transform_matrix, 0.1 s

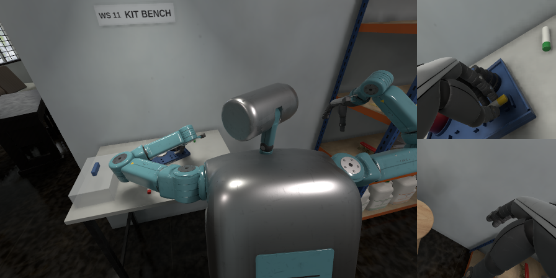R 415 -386 223, 0 0 -100, 100 0 0, 96, tips 15 -12 123, 21 106 124, 4 106 125. L 553 315 37, 18 10 -98, -80 -57 -20, 7, tips 15 -36 124, 24 -57 126, 6 -58 125. Base. Camera -272 187 616, 85 -3 -53, -6 -100 -4
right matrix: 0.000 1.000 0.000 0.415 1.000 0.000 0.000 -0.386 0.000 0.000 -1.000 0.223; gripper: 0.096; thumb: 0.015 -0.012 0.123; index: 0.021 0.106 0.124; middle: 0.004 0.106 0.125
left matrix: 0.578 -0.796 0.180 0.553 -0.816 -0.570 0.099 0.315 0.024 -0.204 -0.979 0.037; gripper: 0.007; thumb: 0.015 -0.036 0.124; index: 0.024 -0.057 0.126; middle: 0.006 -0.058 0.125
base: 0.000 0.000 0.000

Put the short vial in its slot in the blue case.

left matrix: 0.560 -0.807 0.190 0.553 -0.828 -0.553 0.093 0.317 0.030 -0.209 -0.977 0.036; gripper: 0.000; thumb: 0.016 -0.044 0.122; index: 0.023 -0.053 0.124; middle: 0.006 -0.054 0.123
